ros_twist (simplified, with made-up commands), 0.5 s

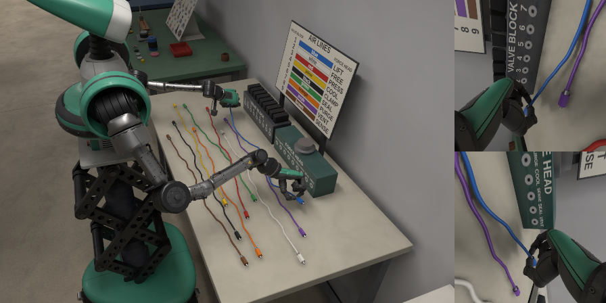R 563 -381 50, 13 -64 -76, 98 21 0, 0, tips 17 35 107, 19 56 108, 6 45 64, -10 42 57, -22 41 52. L 567 304 50, 18 62 -77, -96 28 1, 0, tips 17 -35 106, 19 -55 108, 7 -45 64, -10 -42 57, -22 -41 52. Base. Camera 6 -1169 982, 27 74 -61, 94 -35 0

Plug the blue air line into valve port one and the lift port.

right_twist: {linear: {x: 0.007, y: 0.192, z: 0.007}, angular: {x: 0.04, y: 0.02, z: 0.66}}
right_gripper: {position: 0.000}
right_thumb: {thumb_x: -0.001, thumb_y: 0.002, thumb_z: 0.000}
right_index: {index_x: -0.001, index_y: -0.002, index_z: -0.002}
right_middle: {middle_x: 0.000, middle_y: 0.000, middle_z: 0.002}
right_ring: {ring_x: 0.000, ring_y: 0.000, ring_z: 0.000}
right_little: {little_x: 0.000, little_y: 0.000, little_z: 0.000}
left_twist: {linear: {x: 0.005, y: 0.046, z: 0.006}, angular: {x: -0.03, y: 0.05, z: -0.66}}
left_gripper: {position: 0.000}
left_thumb: {thumb_x: 0.002, thumb_y: -0.010, thumb_z: -0.005}
left_index: {index_x: 0.002, index_y: 0.009, index_z: -0.007}
left_middle: {middle_x: 0.000, middle_y: 0.000, middle_z: 0.000}
left_ring: {ring_x: 0.000, ring_y: 0.000, ring_z: 0.000}
left_little: {little_x: 0.000, little_y: 0.000, little_z: 0.000}
cmd_vel: {linear: {x: 0.000, y: 0.000}, angular: {z: 0.000}}
